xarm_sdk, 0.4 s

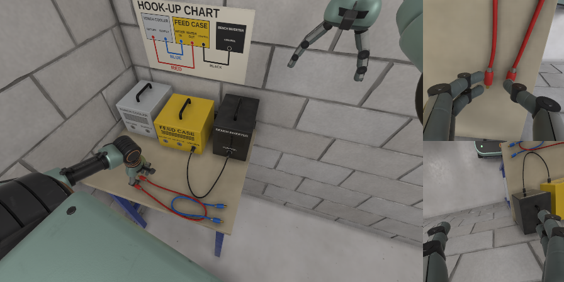R 624 4 1371, 0 0 -100, 0 100 0, 126, tips 0 -75 146, 12 74 147, -12 74 147. L 341 499 877, 6 15 -99, -99 -10 -8, 27, tips 0 23 146, 12 -22 147, -12 -22 147. Base. Camera 122 39 1603, 57 31 -76, 47 -88 0
right.set_servo_cartesian([623.8, 4.0, 1371.4, -179.9, -0.3, 180.0])
right.set_gripper_position(850)
right.move_thumb(0.0, -74.9, 145.6)
right.move_index(11.5, 73.6, 146.7)
right.move_middle(-11.5, 73.6, 146.7)
left.set_servo_cartesian([340.9, 499.2, 877.3, -175.3, 8.1, -83.3])
left.set_gripper_position(185)
left.move_thumb(0.0, 22.9, 145.7)
left.move_index(11.5, -21.6, 146.5)
left.move_middle(-11.5, -21.7, 146.6)
base.move(0.0, 0.0, 0.0)

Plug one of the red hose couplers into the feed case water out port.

right.set_servo_cartesian([623.7, 4.1, 1371.4, -179.9, -0.3, 180.0])
left.set_servo_cartesian([349.6, 508.3, 852.1, -174.7, 8.3, -86.6])
left.set_gripper_position(182)
left.move_thumb(0.0, 23.2, 145.3)
left.move_index(11.5, -21.7, 146.4)
left.move_middle(-11.5, -21.0, 146.2)
base.move(-0.2, -0.1, 0.0)
